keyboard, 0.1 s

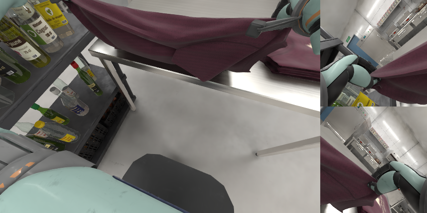R 242 199 296, 17 90 41, 33 -44 83, 0, tips 13 37 102, 17 49 105, 5 48 105. L -314 199 517, 3 87 50, -6 50 -87, 0, tips 16 -35 103, 19 -47 105, 8 -45 105. Base. Head 22 52. Camera 456, -7 89 45, 100 8 0

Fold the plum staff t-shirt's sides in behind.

B -20 0 0.0
